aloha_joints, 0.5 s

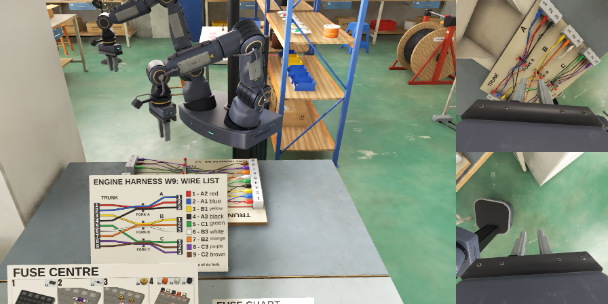R joints 16 2 -26 94 -15 71 -54, 303 -504 331, 0 0 -100, 26 -97 0, 23. L joints 5 31 22 84 -32 74 16, 509 185 297, 1 0 -100, -18 -98 0, 23. Torso joints 587. Base. Camera 1110 1080 878, -61 -60 -52, -70 71 0
[0.092, 0.548, 0.393, 1.471, -0.565, 1.296, 0.273, 0.21, 0.283, 0.030, -0.447, 1.640, -0.253, 1.245, -0.941, 0.21, 0.587, 0.000, 0.000, 0.000]

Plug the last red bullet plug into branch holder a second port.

[0.093, 0.529, 0.391, 1.478, -0.551, 1.311, 0.293, 0.21, 0.283, 0.029, -0.447, 1.641, -0.254, 1.245, -0.941, 0.21, 0.587, 0.000, 0.000, 0.000]
